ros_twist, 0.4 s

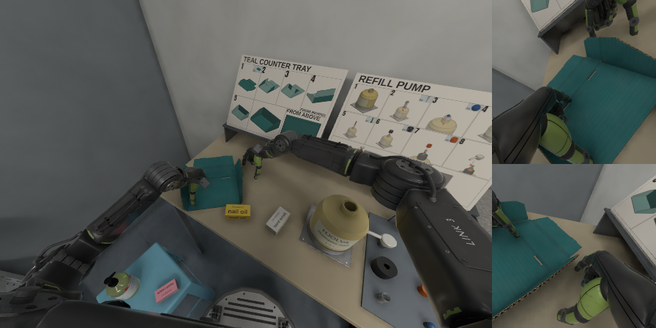R 574 61 834, -19 22 -96, 76 64 0, 52, tips 15 1 125, 15 93 125, 7 43 74, -10 40 66, -21 39 59. L 452 242 820, 0 0 -100, -100 5 0, 72, tips 15 12 123, 15 -106 124, 6 -44 75, -10 -40 67, -22 -39 60. Base. Head 8 45. Camera 103 12 1342, 70 10 -71, 14 -99 0

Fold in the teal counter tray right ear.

right_twist: {linear: {x: -0.011, y: 0.088, z: -0.004}, angular: {x: 0.00, y: -0.01, z: 0.33}}
right_gripper: {position: 0.052}
right_thumb: {thumb_x: 0.000, thumb_y: 0.000, thumb_z: 0.000}
right_index: {index_x: 0.000, index_y: 0.000, index_z: 0.000}
right_middle: {middle_x: 0.000, middle_y: 0.000, middle_z: 0.000}
right_ring: {ring_x: 0.000, ring_y: 0.000, ring_z: 0.000}
right_little: {little_x: 0.000, little_y: 0.000, little_z: 0.000}
left_twist: {linear: {x: -0.004, y: -0.004, z: -0.052}, angular: {x: 0.01, y: 0.00, z: 0.00}}
left_gripper: {position: 0.072}
left_thumb: {thumb_x: 0.000, thumb_y: 0.000, thumb_z: 0.000}
left_index: {index_x: 0.000, index_y: 0.000, index_z: 0.000}
left_middle: {middle_x: 0.000, middle_y: 0.000, middle_z: 0.000}
left_ring: {ring_x: 0.000, ring_y: 0.000, ring_z: 0.000}
left_little: {little_x: 0.000, little_y: 0.000, little_z: 0.000}
cmd_vel: {linear: {x: 0.000, y: 0.000}, angular: {z: 0.000}}
head: {pan: 0.00, tilt: 0.00}
